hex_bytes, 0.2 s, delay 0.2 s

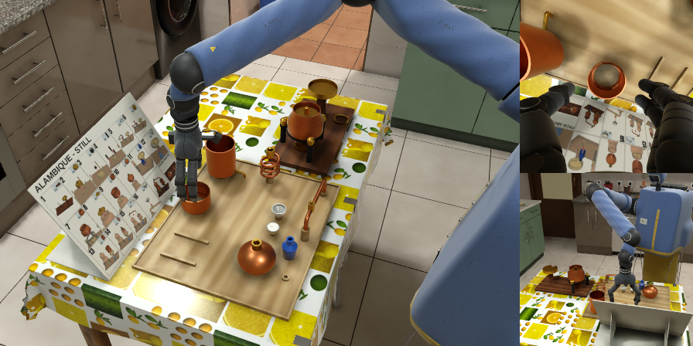R -177 935 1006, 0 100 0, -8 0 -100, 107, tips 0 -65 176, 15 64 178, -15 64 178. Base. Camera 1046, 0 67 74, 100 0 0

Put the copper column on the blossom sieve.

7F98028218008008004B7800800800800800800800800800800800800
